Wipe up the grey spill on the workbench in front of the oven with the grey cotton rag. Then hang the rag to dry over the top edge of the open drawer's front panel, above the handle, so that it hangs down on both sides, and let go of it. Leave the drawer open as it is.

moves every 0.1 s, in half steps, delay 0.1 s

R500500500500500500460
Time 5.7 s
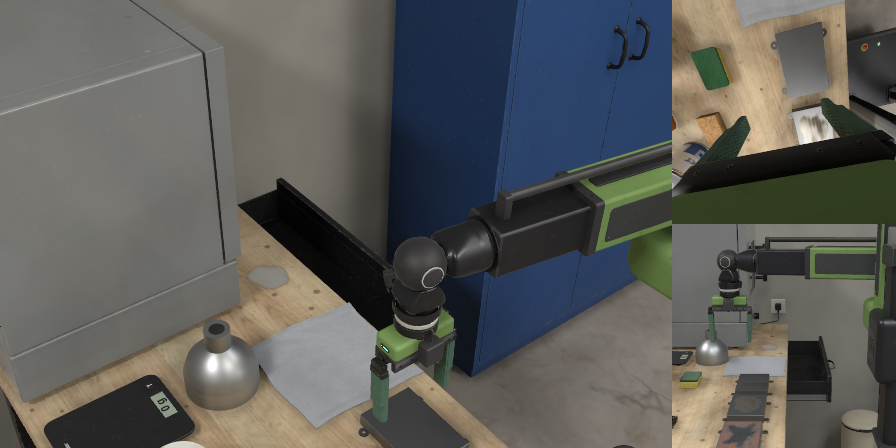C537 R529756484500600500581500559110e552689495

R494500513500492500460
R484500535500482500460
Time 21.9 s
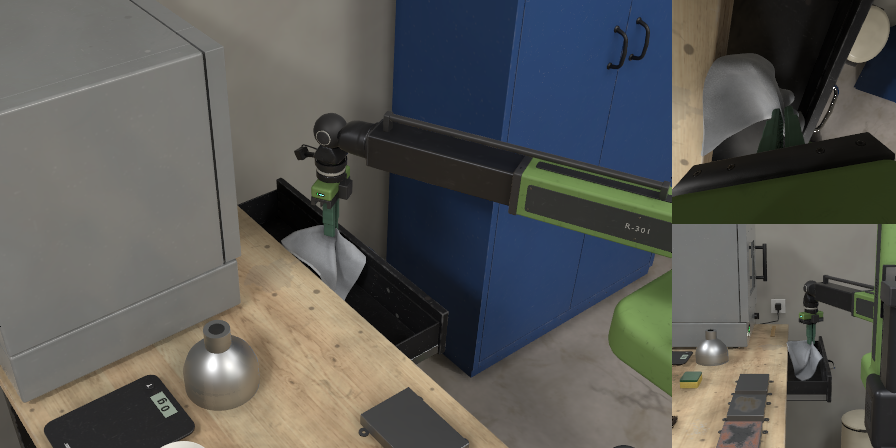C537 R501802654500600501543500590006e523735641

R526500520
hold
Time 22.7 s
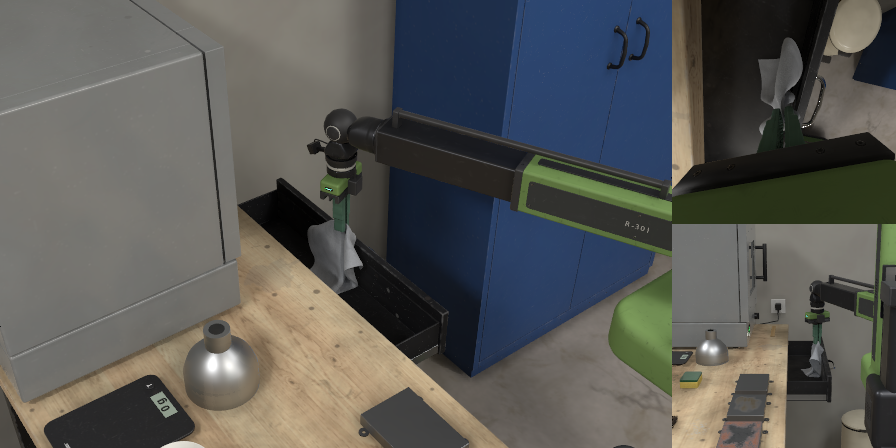C537 R504802656500600500548499588006e525735643

hold
hold
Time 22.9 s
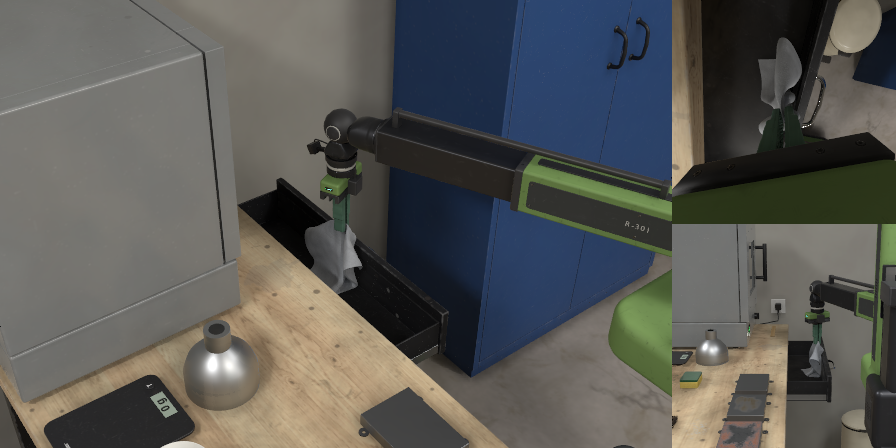C537 R504802656500600500548499588006e525735643

hold
hold
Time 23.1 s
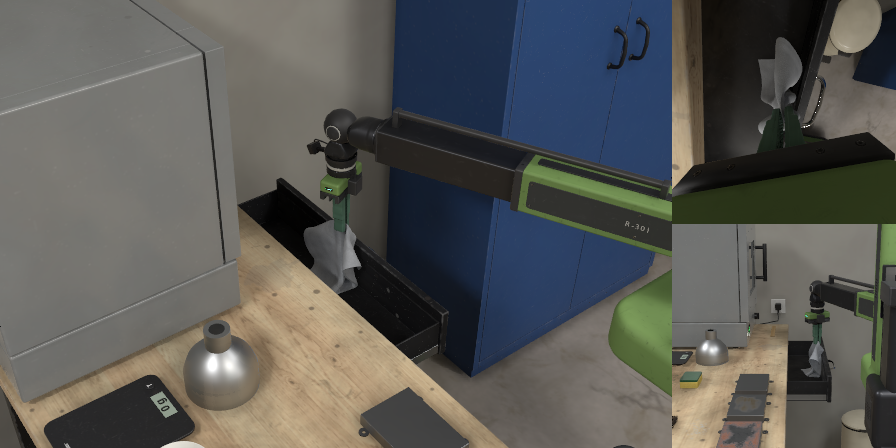C537 R504802656500600500548499588006e525735643

hold
hold
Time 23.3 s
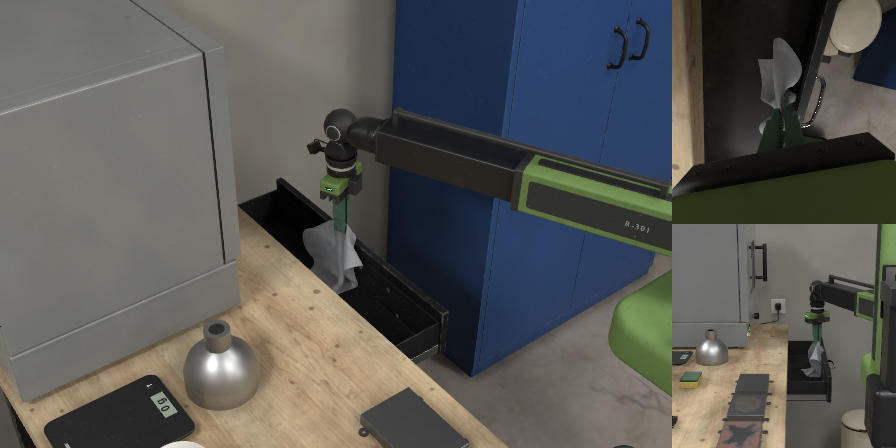C537 R504802656500600500548499588006e525735643

hold
hold
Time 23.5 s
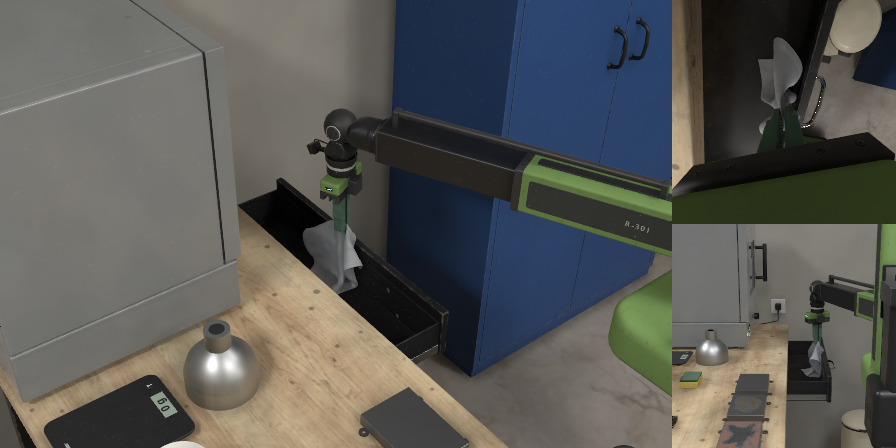C537 R504802656500600500548499588006e525735643

hold
hold
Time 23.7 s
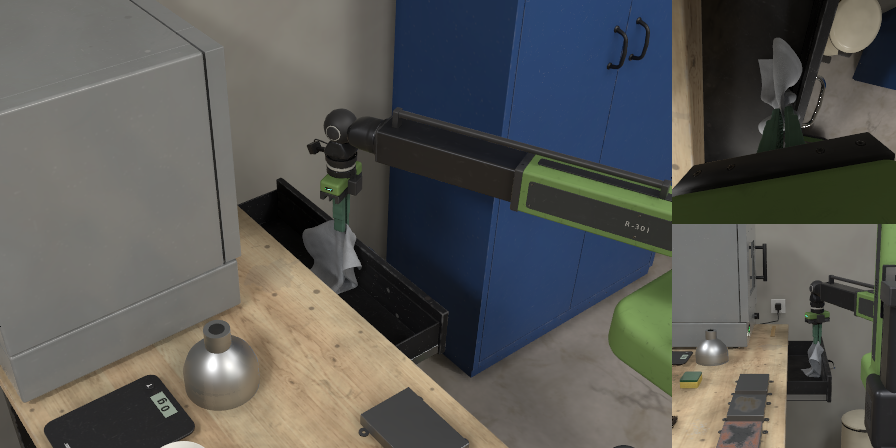C537 R504802656500600500548499588006e525735643

R514500512500510500500
R530500523500522500500
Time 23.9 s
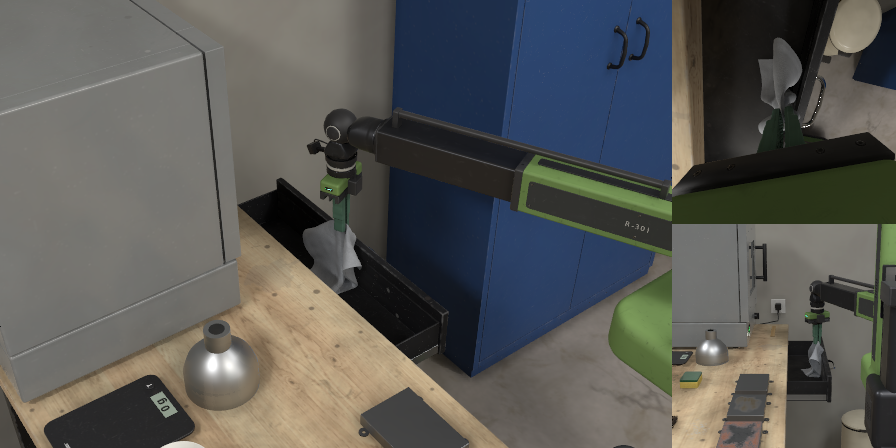C537 R504802657500600500549499587006e525735644

R549500536500534500500
R559500545500540500500
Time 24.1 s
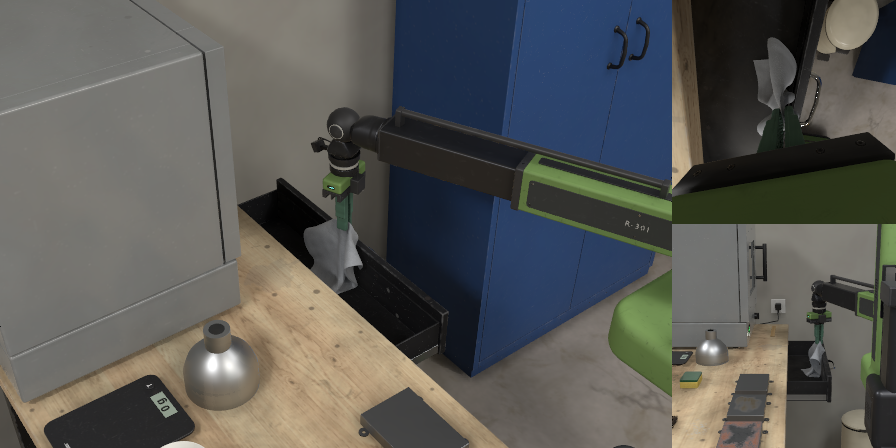C537 R507802659500600500555500583006e528735646

R565500547500544500500
R565500549500546500500
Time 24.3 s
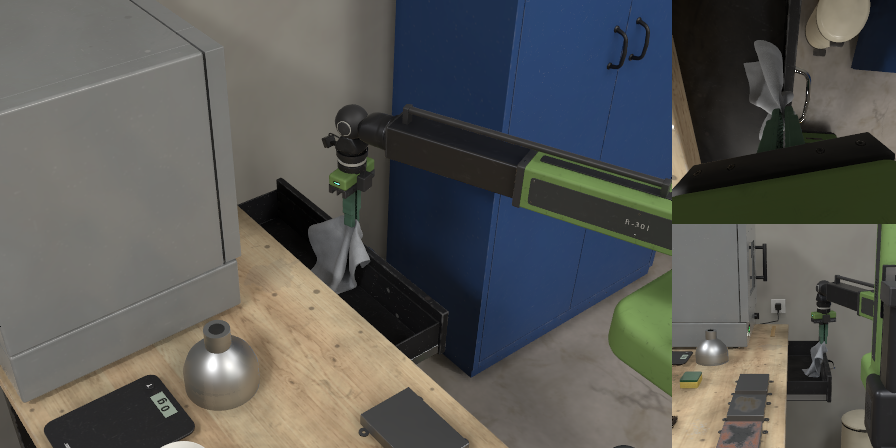C537 R512802663500600500565500576006e533735649

R561500546500542500500
R554500539500536500500
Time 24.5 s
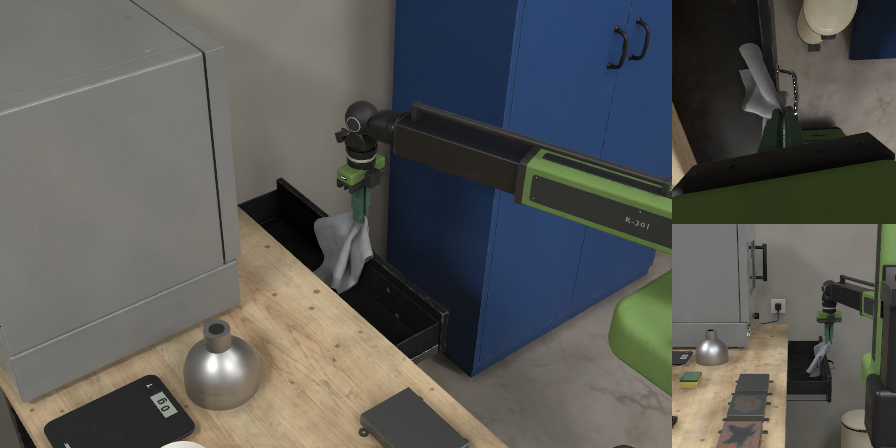C537 R517802667500600500574500568006e538735652

R535500526500526500500
R521500515
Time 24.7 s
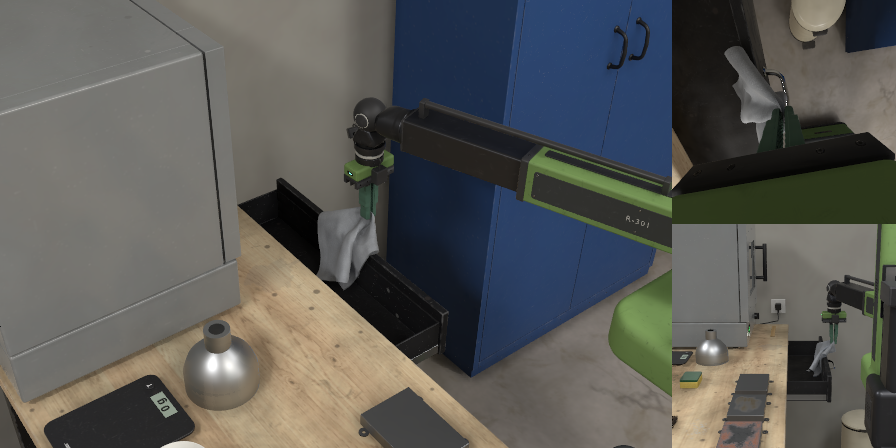C537 R521802669500600500579500561006e541735654

hold
hold
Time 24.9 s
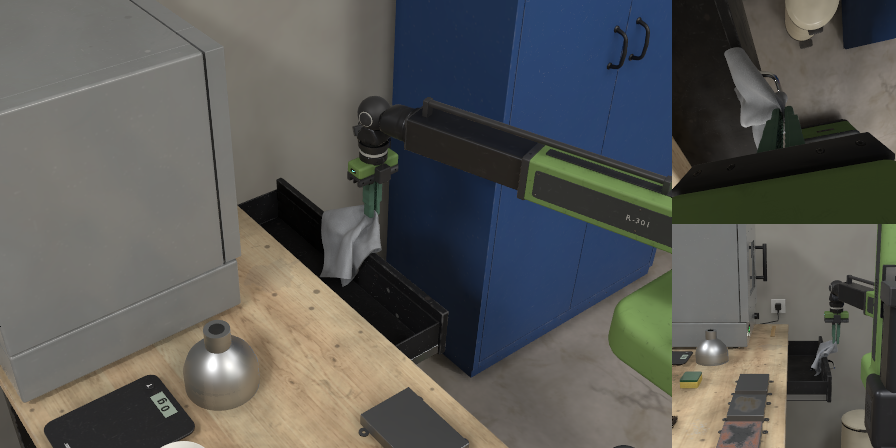C537 R522802670500600500581500559006e542735655

hold
hold
